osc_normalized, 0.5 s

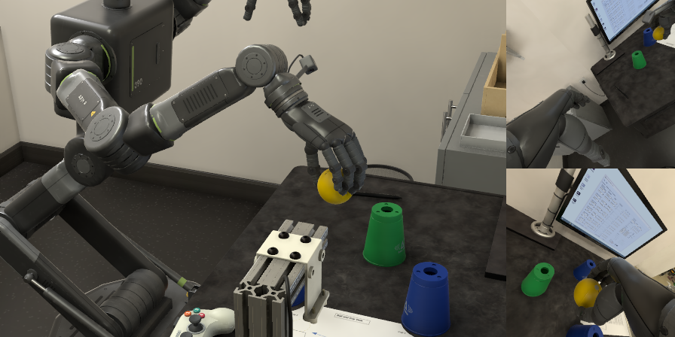R 685 -424 181, 17 -5 -99, 95 -26 17, 54, tips 15 11 124, 21 80 125, 4 81 125, -12 74 122, -27 76 109. L 435 -47 329, 0 0 -100, -100 0 0, 96, tips 15 12 123, 21 -106 124, 4 -106 125, -13 -107 122, -28 -104 102. Camera 991 -1503 767, -35 82 -45, 93 38 -2

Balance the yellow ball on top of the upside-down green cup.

[0.362, 0.472, -0.147, 0.004, -0.002, 0.002, 0.18, 0.000, 0.000, 0.000, 0.000, 0.012, 0.006, 0.000, 0.000, 0.000, 0.000, 0.000, 0.000, 0.000, 0.000, 0.000, 0.000, 0.000, 0.000, 0.000, 0.000, 0.000, -1.00, 0.000, 0.000, 0.000, 0.000, 0.000, 0.000, 0.000, 0.000, 0.000, 0.000, 0.000, 0.000, 0.000, 0.000, 0.000]
